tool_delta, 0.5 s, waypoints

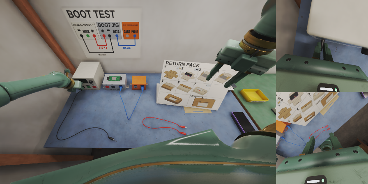R 292 248 226, 0 100 0, 82 1 -57, 50. L -427 552 418, -1 92 40, 100 1 0, 10. Base. Head -13 55. Camera 602, 0 82 57, 100 0 0

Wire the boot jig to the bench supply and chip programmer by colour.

R501499501500500500500 L500501500500502500490 B500500500
